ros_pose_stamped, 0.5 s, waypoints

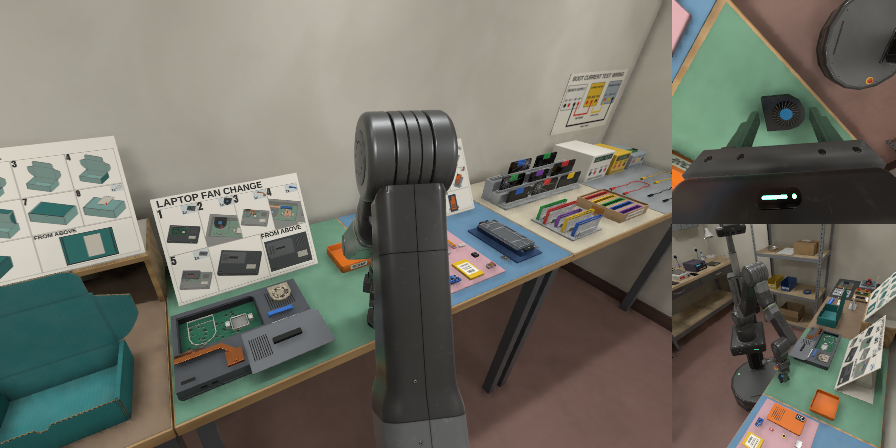R 492 205 27, 0 0 -100, -98 -22 0, 72. Base. Camera -88 41 659, 76 38 -52, 45 -89 0
pose: {position: {x: 0.4920, y: 0.2051, z: 0.0265}, orientation: {x: -0.781, y: 0.624, z: 0.000, w: 0.003}}
gripper: {position: 0.0718}
base: {forward: 0.0000, left: 0.0000, turn_left: 0.000}

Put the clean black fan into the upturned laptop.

pose: {position: {x: 0.4911, y: 0.2051, z: 0.0165}, orientation: {x: -0.784, y: 0.621, z: 0.001, w: 0.002}}
gripper: {position: 0.0318}
base: {forward: -0.0001, left: -0.0001, turn_left: 0.000}
